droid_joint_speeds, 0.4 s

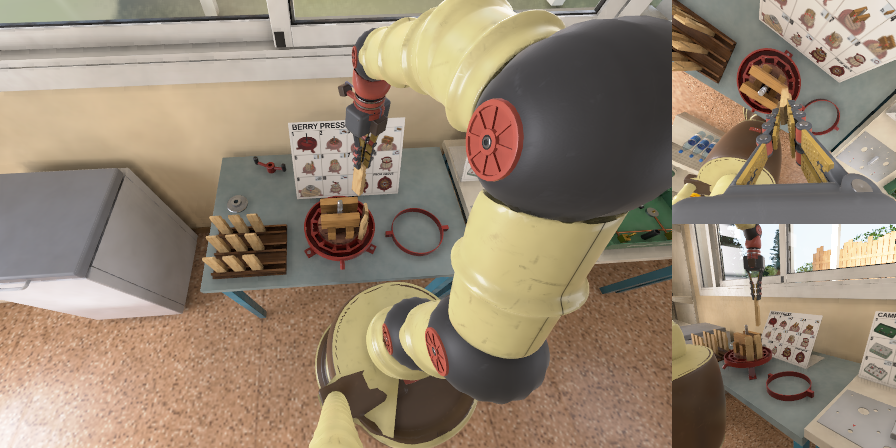R joints 12 -9 25 104 1 60 150, 469 -84 1140, 0 2 -100, 31 -95 -2, 10. Torso joints 234. Base. Camera 35 166 1707, 44 -18 -88, -38 -93 0

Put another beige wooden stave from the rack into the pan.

[0.14, 0.20, 0.21, 0.03, -0.01, -0.44, 0.05, 1.00, 0.000, 0.000, 0.000, 0.000]
